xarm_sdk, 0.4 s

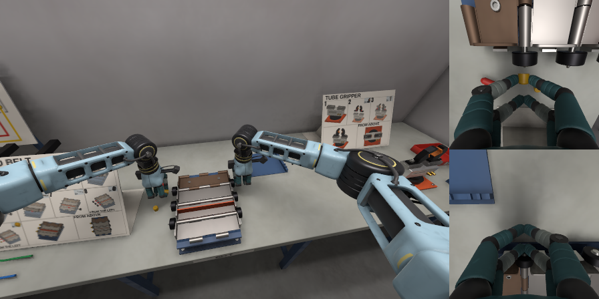R 527 -145 61, 0 0 -100, -100 0 0, 0, tips 19 -5 130, 19 6 131, -19 6 130, -19 -5 131. L 527 167 64, 0 1 -100, -100 0 0, 11, tips 18 13 130, 19 -15 131, -19 -6 128, -19 6 128. Base. Camera 138 -15 588, 74 -12 -66, -16 -99 0
right.set_servo_cartesian([527.2, -144.6, 61.2, -179.9, 0.0, -90.0])
right.set_gripper_position(0)
right.move_thumb(18.7, -5.5, 130.5)
right.move_index(18.6, 5.8, 130.7)
right.move_middle(-18.6, 5.8, 130.5)
right.move_ring(-18.6, -5.4, 130.8)
left.set_servo_cartesian([526.8, 167.0, 63.9, -179.8, 0.3, -90.1])
left.set_gripper_position(86)
left.move_thumb(18.1, 12.7, 130.3)
left.move_index(18.6, -14.8, 130.7)
left.move_middle(-18.6, -6.3, 128.3)
left.move_ring(-18.6, 5.9, 128.4)
base.move(0.0, 0.0, 0.0)

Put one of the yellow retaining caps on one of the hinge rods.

right.set_servo_cartesian([527.0, -143.6, 61.4, -179.9, 0.1, -89.9])
right.move_thumb(18.7, 1.8, 127.3)
right.move_index(18.6, -6.2, 124.7)
right.move_middle(-18.6, -6.3, 124.4)
right.move_ring(-18.6, 6.8, 124.7)
left.set_servo_cartesian([525.1, 157.6, 65.7, -180.4, -0.1, -90.1])
left.set_gripper_position(0)
left.move_thumb(19.1, -1.2, 124.3)
left.move_index(17.6, 6.7, 120.7)
left.move_middle(-18.6, 8.7, 120.4)
left.move_ring(-18.6, -9.1, 120.4)
base.move(0.0, -0.1, 0.0)
